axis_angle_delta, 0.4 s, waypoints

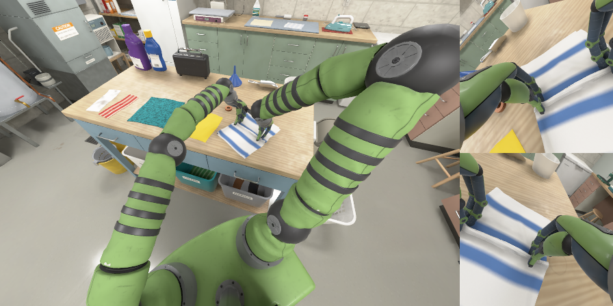R 456 -420 16, 4 11 -99, 29 -95 -9, 6, tips 15 27 146, 23 48 144, 6 50 143. L 613 -371 17, -1 11 -99, -29 95 11, 6, tips 15 -27 146, 23 -49 144, 6 -49 145. Camera 38 -35 608, 54 -27 -80, -45 -89 0

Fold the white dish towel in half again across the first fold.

right position: -0.2 0.3 -0.2; rotation: 0.93 0.36 -0.01 0.8; gripper: 0.0; thumb: 0.0 0.5 0.0; index: 0.0 -0.7 0.0; middle: 0.0 -0.8 0.1
left position: 0.0 0.3 -0.2; rotation: 0.55 0.84 0.01 1.6; gripper: 0.0; thumb: 0.1 -0.6 0.0; index: -0.1 0.7 -0.2; middle: 0.0 0.6 -0.2
